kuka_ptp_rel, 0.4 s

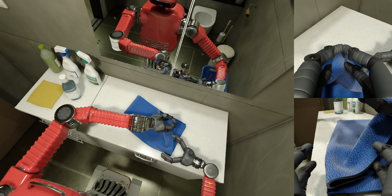R joints 13 58 6 101 -47 74 -158, 479 -307 52, 23 95 -20, 97 -24 -3, 105, tips 18 -60 147, 18 61 147, -18 60 147, -18 -61 147. L joints 102 -2 -85 81 -118 47 -51, 587 -281 133, 46 -69 -56, -83 -56 1, 0, tips 19 4 147, 18 -6 148, -18 -8 147, -18 8 148. Torso joints 313. Camera 257 -206 922, 48 11 -87, 32 -95 5

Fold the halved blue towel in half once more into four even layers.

R: PTP_REL {A1 -2.03, A2 -0.03, A3 1.36, A4 1.90, A5 -0.10, A6 -0.83, A7 0.37}
R: GRIP(90.4)
R: SET_thumb({thumb_x 0.0, thumb_y 8.8, thumb_z 1.0})
R: SET_index({index_x 0.0, index_y -11.9, index_z 1.2})
R: SET_middle({middle_x 0.0, middle_y -12.9, middle_z 0.9})
R: SET_ring({ring_x 0.0, ring_y 11.9, ring_z 1.0})
